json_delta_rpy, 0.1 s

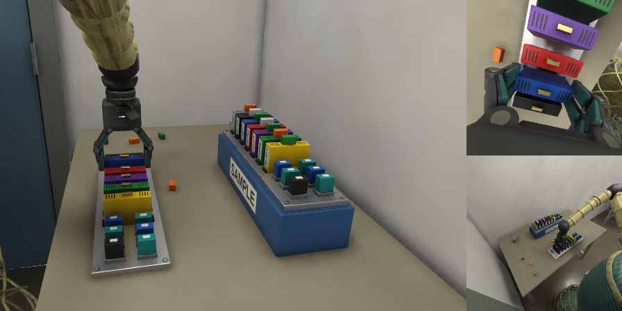R 520 -66 72, 0 0 -100, -100 -3 0, 89. Base. Camera 542 -950 435, 24 90 -37, 97 -24 5

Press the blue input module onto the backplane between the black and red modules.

{"arm": {"position": {"x": -0.2, "y": 0.2, "z": -2.9}, "grip": 0.71}}
